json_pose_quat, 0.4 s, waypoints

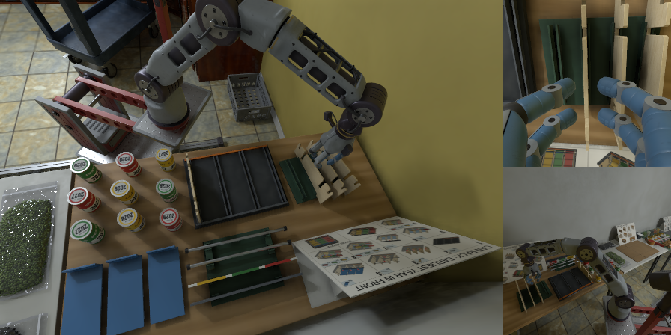R 955 -78 948, 0 0 -100, 77 64 0, 21, tips 18 -19 147, 18 19 147, -18 19 147, -18 -19 147. Base. Camera 791 -529 1561, -6 47 -88, 93 34 12
{"arm": {"position": [0.955, -0.078, 0.948], "rotation": [0.001, -0.424, -0.905, 0.002], "gripper": 0.021, "thumb": [0.018, -0.019, 0.147], "index": [0.018, 0.019, 0.147], "middle": [-0.018, 0.019, 0.147], "ring": [-0.018, -0.019, 0.147]}, "base": [0.000, 0.000, 0.000]}

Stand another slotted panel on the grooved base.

{"arm": {"position": [0.958, -0.084, 0.919], "rotation": [0.001, -0.424, -0.906, 0.001], "gripper": 0.017, "thumb": [0.018, -0.016, 0.146], "index": [0.018, 0.016, 0.146], "middle": [-0.018, 0.016, 0.146], "ring": [-0.018, -0.016, 0.146]}}
